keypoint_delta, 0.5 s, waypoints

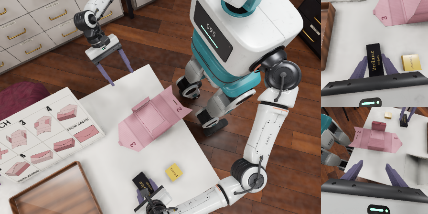R -196 826 397, 33 84 -43, -79 0 -61, 88. L -93 934 -59, -29 89 35, 77 0 64, 54. Base. Camera 1793, -3 95 30, 100 3 0

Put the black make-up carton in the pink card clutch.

R500500500 L498440506494499495506499504
